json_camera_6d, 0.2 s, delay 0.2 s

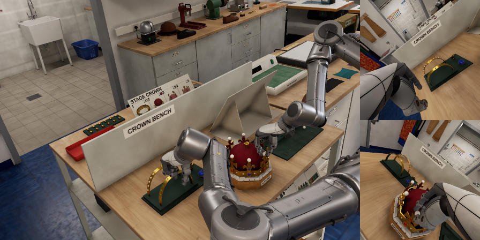R 342 131 1244, 6 85 52, -83 -25 50, 5, tips 17 39 134, 26 60 136, 7 59 135, -11 47 60. L -2 200 1044, 11 86 50, 66 31 -68, 16, tips 15 -28 134, 17 -73 135, 7 -47 80, -11 -44 71. Base. Camera 1797, -11 -86 -50
{"right": {"position": [0.342, 0.131, 1.244], "rotation": [-0.557, 0.458, -0.693, -0.829, -0.245, 0.503], "gripper": 0.005, "thumb": [0.017, 0.039, 0.134], "index": [0.026, 0.060, 0.136], "middle": [0.007, 0.059, 0.135], "ring": [-0.011, 0.047, 0.060]}, "left": {"position": [-0.002, 0.200, 1.044], "rotation": [0.739, -0.408, 0.536, 0.665, 0.311, -0.679], "gripper": 0.016, "thumb": [0.015, -0.028, 0.134], "index": [0.017, -0.073, 0.135], "middle": [0.007, -0.047, 0.080], "ring": [-0.011, -0.044, 0.071]}, "base": [0.000, 0.000, 0.000]}

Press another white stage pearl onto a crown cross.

{"right": {"position": [0.342, 0.132, 1.245], "rotation": [-0.557, 0.458, -0.693, -0.829, -0.246, 0.503], "gripper": 0.000, "thumb": [0.015, 0.053, 0.129], "index": [0.024, 0.049, 0.131], "middle": [0.006, 0.057, 0.134], "ring": [-0.011, 0.046, 0.060]}, "left": {"position": [-0.002, 0.200, 1.044], "rotation": [0.739, -0.407, 0.537, 0.665, 0.311, -0.680], "gripper": 0.016, "thumb": [0.015, -0.028, 0.134], "index": [0.016, -0.073, 0.135], "middle": [0.007, -0.047, 0.080], "ring": [-0.011, -0.044, 0.071]}, "base": [0.000, 0.000, 0.000]}
